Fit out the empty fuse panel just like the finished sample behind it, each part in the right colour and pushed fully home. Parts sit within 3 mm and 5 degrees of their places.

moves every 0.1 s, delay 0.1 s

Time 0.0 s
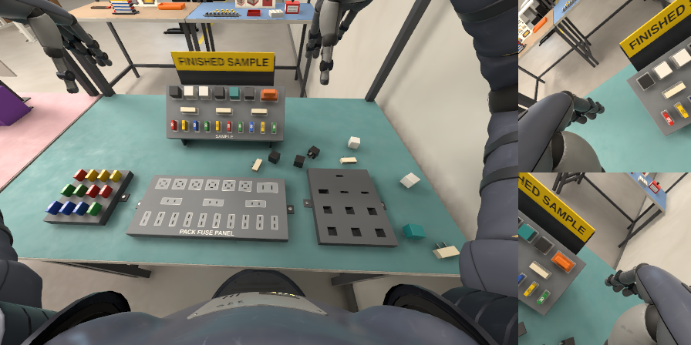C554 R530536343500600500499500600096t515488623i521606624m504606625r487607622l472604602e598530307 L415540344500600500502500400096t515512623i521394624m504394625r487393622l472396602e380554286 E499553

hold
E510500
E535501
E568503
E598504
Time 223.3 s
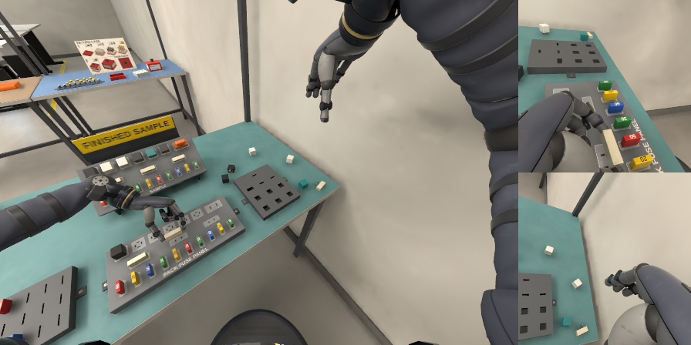C545 R532539341500600500501500600096t515488623i521606624m504606625r487607622l472604602e600533303 L438622309542569441418501442027t515483624i515427626m506455564r490458557l479459552e367568256 E500545

L500502500t500489499i501511498r500499499
Lt500487498i501512497m500500499l500500499
Lt501486498i501513498
L500500500t502484497i502515497
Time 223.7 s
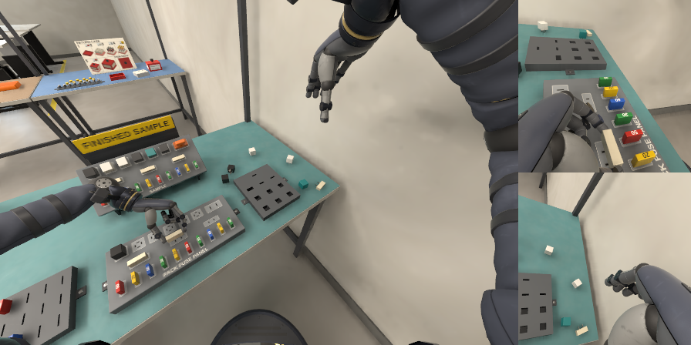C545 R532539341500600500501500600096t515488623i521606624m504606625r487607622l472604602e600533303 L438623309542569441418501443027t514483624i515427625m506455564r490457557l478459551e367569257 E500545

L500501501500499501500
L501503501t502487498i502513497
L501503501500499501500t501492499i501508498
L500503501t501493499i500507499
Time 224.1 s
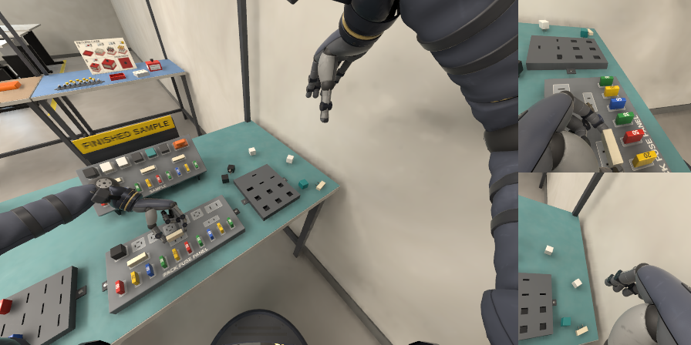C545 R532539341500600500501500600096t515488623i521606624m504606625r487607622l472604602e600533303 L438624310542570441418500442027t515483624i516427625m506455563r490457556l478459551e367569257 E500545

L500502500500500501500i500508499m500500501r500501501l501500501
Lt501491499i501510499
Lt500489499i501511498r499500500
Lt501488498i502513497m500500499l500500499
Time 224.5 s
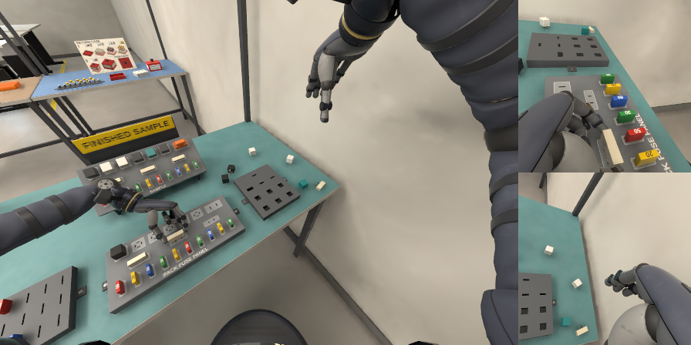C545 R532539341500600500501500600096t515488623i521606624m504606625r487607622l472604602e600533303 L438625310541570441419499442027t515483624i515427626m506455564r490458557l479459552e367569257 E500545

Lt501491499i501509498r500499498l500499499
L500500500501500499500t501493499i501507499r500500499
Lt501491499i501508499m500500501l500500501
L499501500501501499500t501489499i501510499l500500501
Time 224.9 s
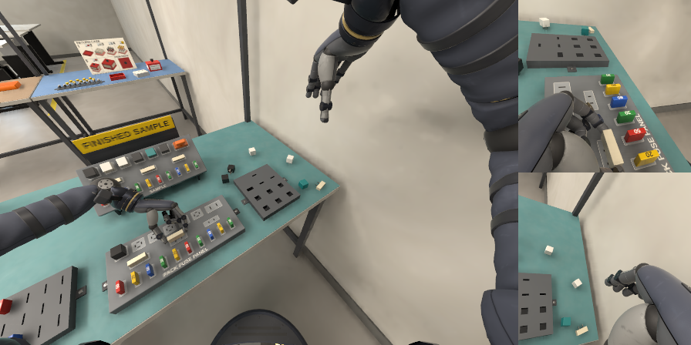C545 R532539341500600500501500600096t515488623i521606624m504606625r487607622l472604602e600533303 L438625310542570442419500442027t515483624i515427625m506455563r490457556l478458551e367569257 E500545

Lt501488498i501511498m500499500
L500502500t501487498i501513497m500500499
L501502500t500492499i500509498l501500499
L501502500t500493499i500507499m500501500l501500500
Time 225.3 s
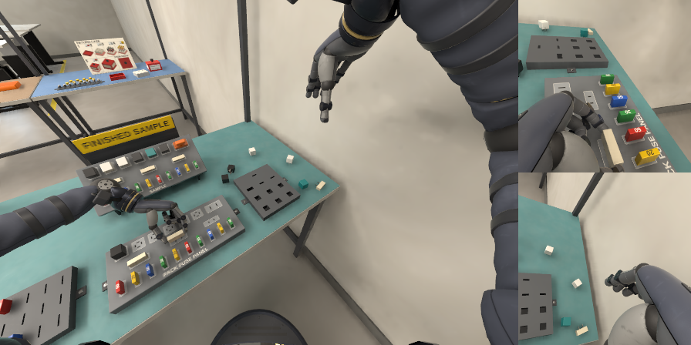C545 R532539341500600500501500600096t515488623i521606624m504606625r487607622l472604602e600533303 L438625310542570442418501443027t515483624i515427625m506455563r490457556l478458552e368570257 E500545

L500502500t501492499m500500501r500500501
Lt500490499i501509499
Lt500488498i501511498
Lt500487498i502512497m500500499r500500499
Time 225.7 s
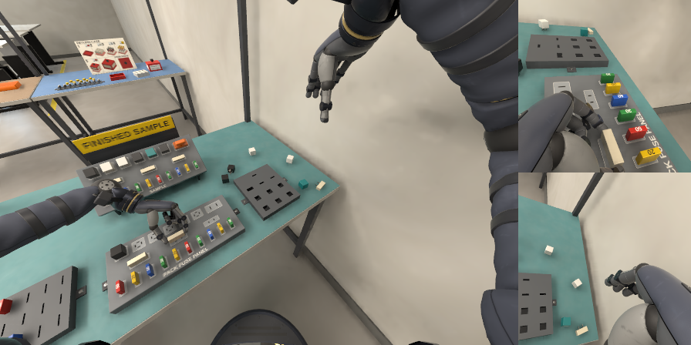C545 R532539341500600500501500600096t515488623i521606624m504606625r487607622l472604602e600533303 L438626310542570442418501443027t515483624i515427626m506455564r490457557l478458552e368570257 E500545

Lt500486498i502514497l500500499
Lt500481497i502518496
L500502500t501471493i503527492m500500501
L500503500t502468491i504530490
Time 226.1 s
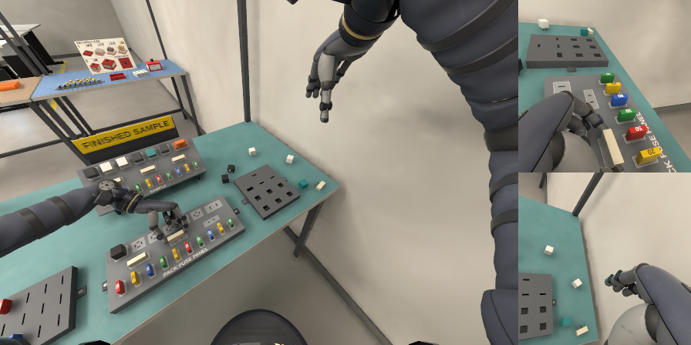C545 R532539341500600500501500600096t515488623i521606624m504606625r487607622l472604602e600533303 L438626310541570442418501443027t515483624i515427625m506455563r490457556l478458551e368570257 E500545

L500504500t502467491i505531490m500499500
L500505500m500500499
L500505500i503531489
L501505500
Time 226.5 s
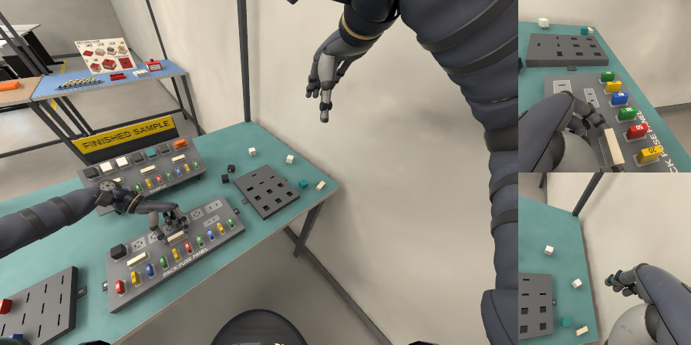C545 R532539341500600500501500600096t515488623i521606624m504606625r487607622l472604602e600533303 L438627310542570442418501443026t516483625i519428625m506455563r490457556l478458551e368570258 E500545

L501506499
L500507499
L499508500
L499510499
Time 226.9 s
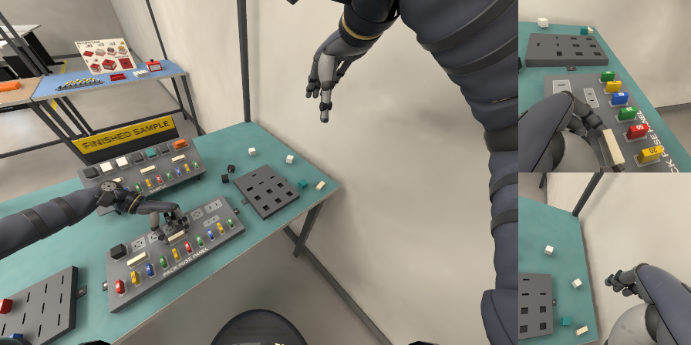C545 R532539341500600500501500600096t515488623i521606624m504606625r487607622l472604602e600533303 L438627311542570442418501443026t517483625i514429625m506455563r490457556l478458551e368571258 E500545

L499511499
L499511499
L499512499
L499513499
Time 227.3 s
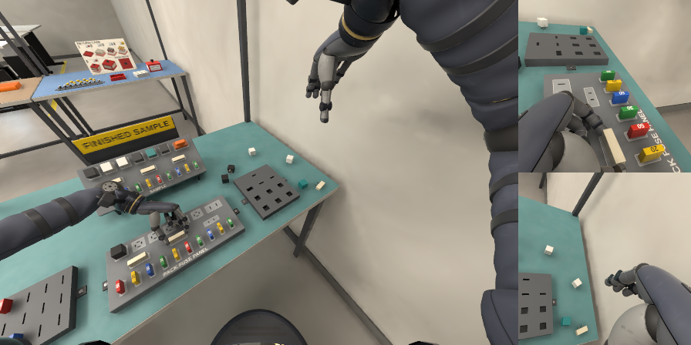C545 R532539341500600500501500600096t515488623i521606624m504606625r487607622l472604602e600533303 L438628311542570442418502443026t518483625i514429625m506455563r490457556l478458551e368572259 E500545

hold
hold
L499507499
L499504499
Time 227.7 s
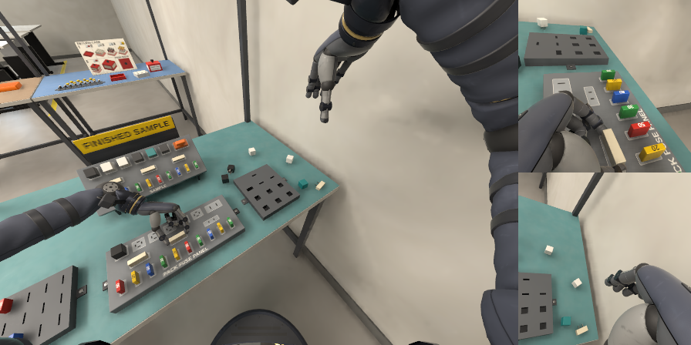C545 R532539341500600500501500600096t515488623i521606624m504606625r487607622l472604602e600533303 L438629311542570442418502443026t518483625i514429625m506455563r490457556l478458551e368572259 E500545

L500501499
L500499499
L499496499
L499494500t502466490r500499500
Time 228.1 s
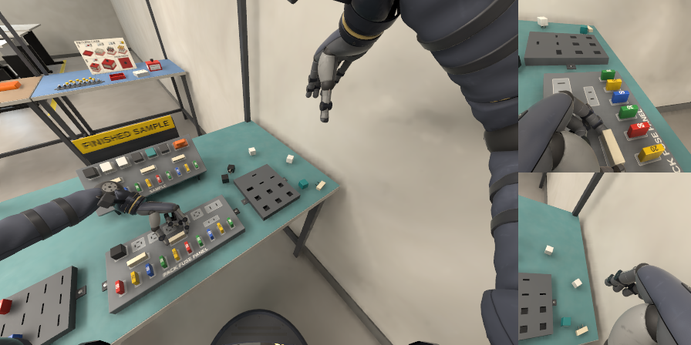C545 R532539341500600500501500600096t515488623i521606624m504606625r487607622l472604602e600533303 L438628310541570442418501443026t515483625i514428625m506455563r490457556l478458551e368571258 E500545

L500495500500499500500t503470492i505528491
Lt505467491i505530490
Lt506467490
Li505531489
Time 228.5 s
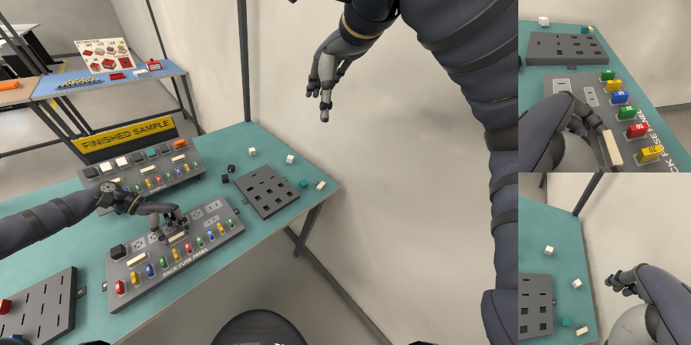C545 R532538341500600500501500600096t515488623i521606624m504606625r487607622l472604602e600532303 L439627310542570442418501442026t514483625i514428625m506455563r490457556l478458551e368570257 E500545

Lt505475494i504524493
L500498501t501491499i501508499
L500499501t499501500i500499500
L500500501t499502500i500498500
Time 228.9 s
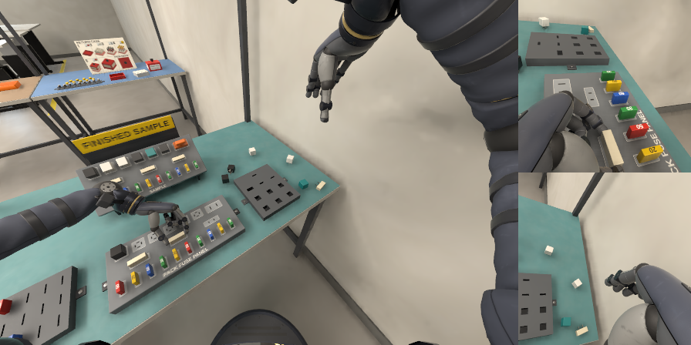C545 R532539341500600500501500600096t515488623i521606624m504606625r487607622l472604602e600533303 L439627310542570442418501442028t514484625i514427626m506455563r490457556l478458551e368571257 E500545

Lt500503500i500497500
Lt500503500i500496500
Lt501506500i501492500m500501505r500502503l501502504
Lt501504500m500501506r500501503l500501503
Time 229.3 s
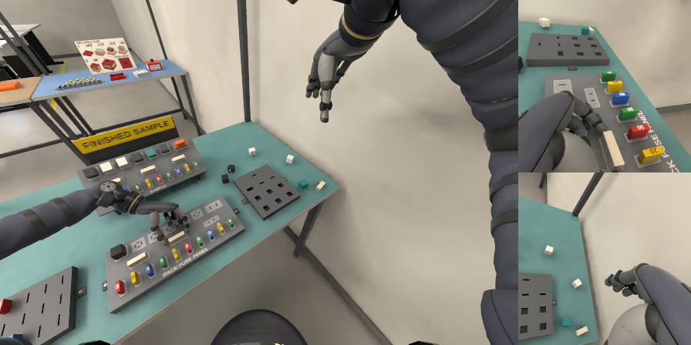C545 R532539341500600500501500600096t515488623i521606624m504606625r487607622l472604602e600533303 L438627310542570442418501442035t514488625i514422625m506455564r490457557l478459551e368571257 E500545

Lt501501500m500500507r500502506l501502506
Lm500500506r500501503l500501503
L500501499m500500505l500500503
Lr500500502l500500502
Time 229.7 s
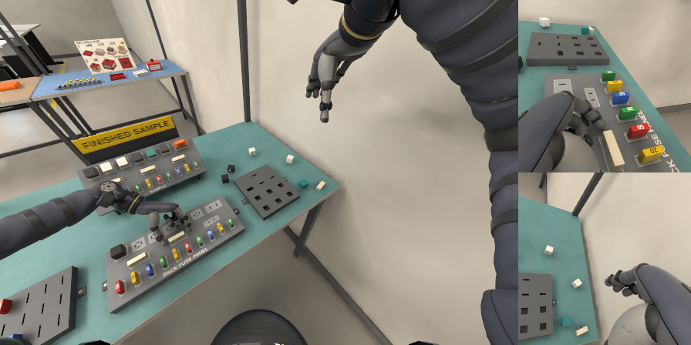C545 R532539341500600500501500600096t515488623i521606624m504606625r487607622l472604602e600533303 L438627310542570442418501442038t515490625i515418625m506456572r490459562l478461557e368571257 E500545

L500500499m500500502
Lr500500502
Lr500500502l501500501
L500497500r500500502
L500492500l500500501
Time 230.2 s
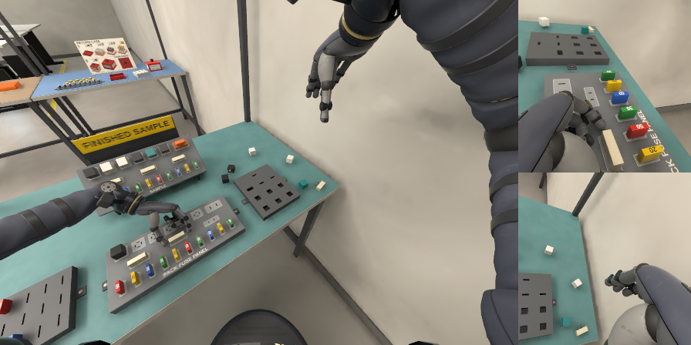C545 R532539341500600500501500600096t515488623i521606624m504606625r487607622l472604602e600533303 L438627310542570442418501442038t515489625i515418625m506456574r490459565l479461559e368570257 E500545

L500484500r500501501
L501475500r500501501
L501472500
L500474500
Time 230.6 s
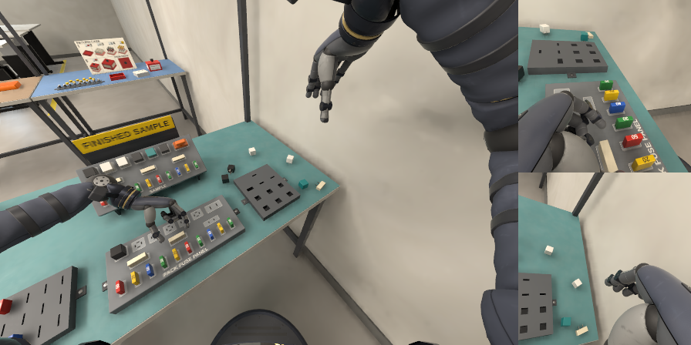C545 R532539341500600500501500600096t515488623i521606624m504606625r487607622l472604602e600533303 L438618310542570442418501442038t515489625i515418625m506456574r490460566l478461559e367567256 E500545

L500480499
L500485499
L500492500
L500497500
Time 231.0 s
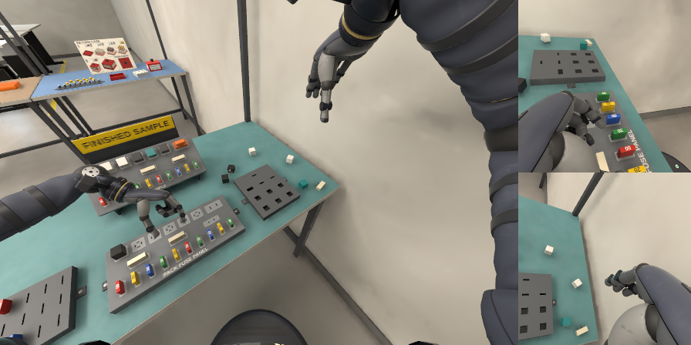C545 R532539341500600500501500600096t515488623i521606624m504606625r487607622l472604602e600533303 L438611310542570442418501442038t515489625i515418625m506456574r490460566l478461559e366565255 E500545

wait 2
L500500500 B500500499
B500500491
B500500475
R502500500 B500500457
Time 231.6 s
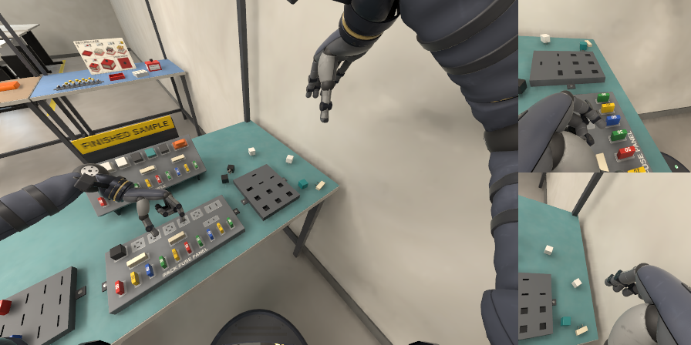C545 R532539341500600500501500600096t515488623i521606624m504606625r487607622l472604602e601533302 L439611310542570442418501442038t515489625i515418625m506456574r490460566l478461559e367565257 E500545

L503499501 B500500444
B500500437
R502500499 B500500435
B500500438
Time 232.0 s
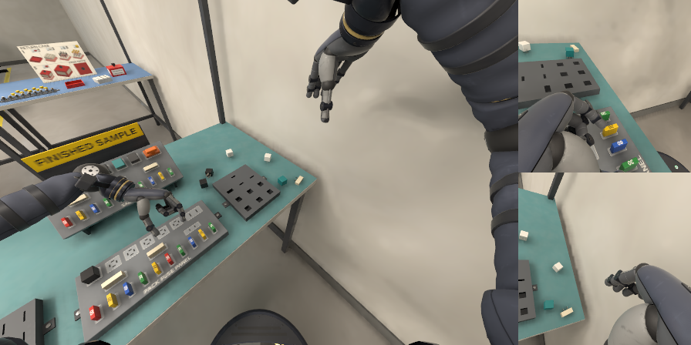C545 R533539341500600500501500600096t515488623i521606624m504606625r487607622l472604602e600533303 L439611310542570442418501442038t515489625i515418625m506456574r490460566l478461559e366566255 E500545

B500500447
B500500460
R498500500 B500500477
L498501499
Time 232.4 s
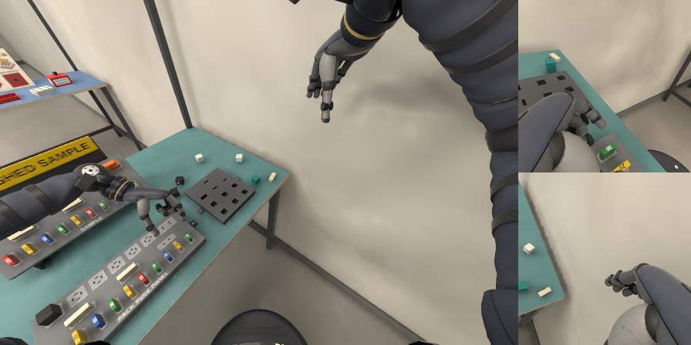C545 R533539341500600500501500600096t515488623i521606624m504606625r487607622l472604602e600533302 L439611310542570442418501442038t515489625i515418625m506456574r490460566l478461559e366566256 E500545

R497500500
hold
hold
L501499500
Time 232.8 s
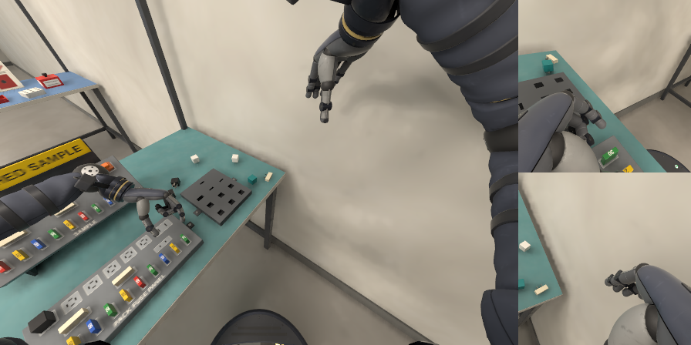C545 R532539341500600500501500600096t515488623i521606624m504606625r487607622l472604602e600533303 L439611310542570442418501442038t515489625i515418625m506456574r490460566l478461559e366565255 E500545

hold
hold
hold
L504499504502499502500
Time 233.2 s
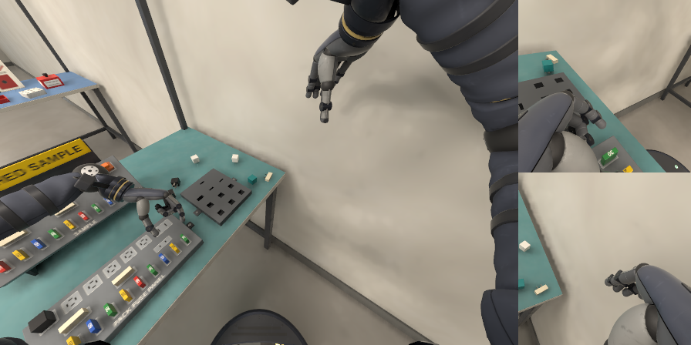C545 R532539341500600500501500600096t515488623i521606624m504606625r487607622l472604602e600533303 L438611310542570442418501442038t515489625i515418625m506456574r490460566l478461559e366565255 E500545

L511498509505498504500
L519497516508498507500
L524496520510497509500
L526495522511496510500
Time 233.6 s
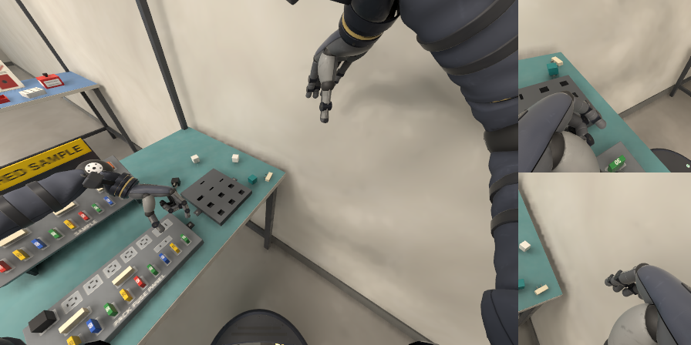C545 R532539341500600500501500600096t515488623i521606624m504606625r487607622l472604602e600533303 L444610315537578449420500440038t515489625i515418625m506456574r490460566l478461559e368567259 E500545

L526496522512496510500
L526496522512497509500
L527496522512497509500
L527496522512496510500
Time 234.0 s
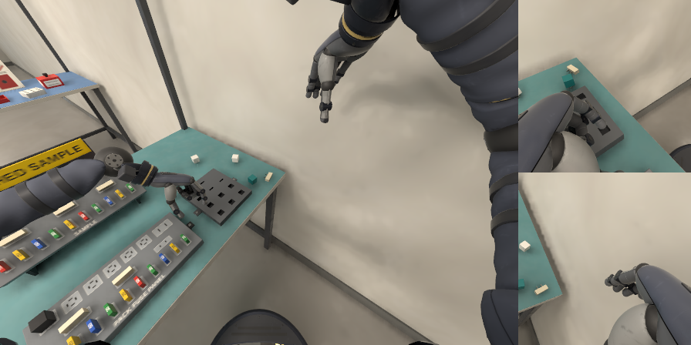C545 R532539341500600500501500600096t515488623i521606624m504606625r487607622l472604602e600533303 L455609326528590466423499436038t515489625i515418625m506456574r490460566l478461559e372568269 E500545

L527496522512496510500
L527496522512496510500
L527496522512496510500e518497530
L526497522511496510500
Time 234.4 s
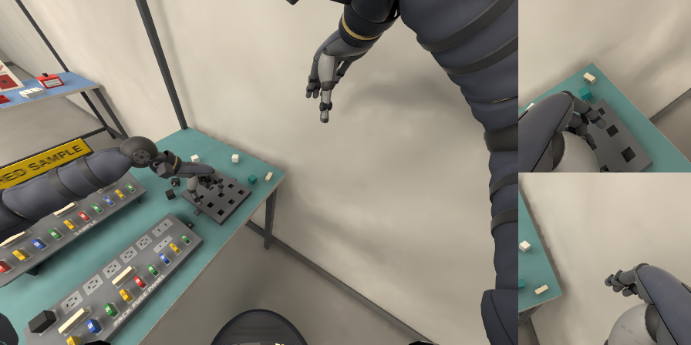C545 R532539341500600500501500600096t515488623i521606624m504606625r487607622l472604602e600533303 L466608336515597483427499431038t515489625i515418625m506456574r490460566l478461559e379568282 E500545

L526499522511496510500
L526503520510495511500
L526506518510495512500
L526507518509495512500
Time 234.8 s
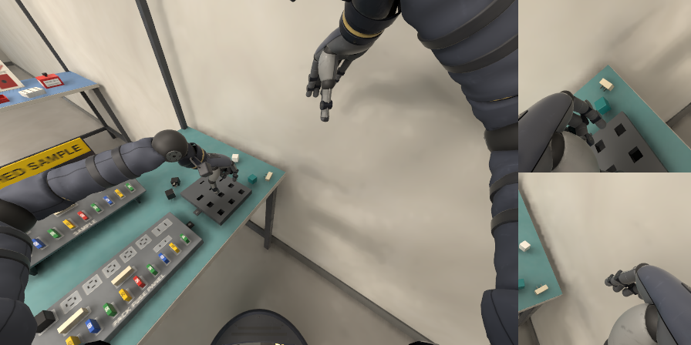C545 R532538341500600500501500600096t515488623i521606624m504606625r487607622l472604602e600532303 L477608346499600499432499427038t515489625i515418625m506456574r490460566l478461559e391568295 E500545

L526508518509494512500
L525508518509494512500
L525508518509495512500
L526508519509495512500
